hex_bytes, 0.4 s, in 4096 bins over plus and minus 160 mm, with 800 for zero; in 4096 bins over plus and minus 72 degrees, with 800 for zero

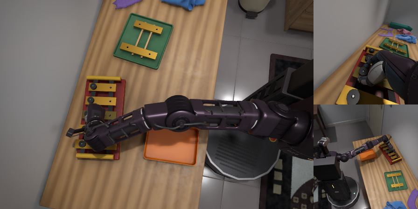R -277 807 170, -49 87 7, 13 0 99, 17, tips 13 19 104, 13 60 106, 5 36 62, -8 34 55, -17 33 50. Base. Camera 892, -1 97 25, 100 1 0

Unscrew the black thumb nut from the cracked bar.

8087FE7FC7FE801808D3C8028258008057D7800800800800800800800800800800800800800
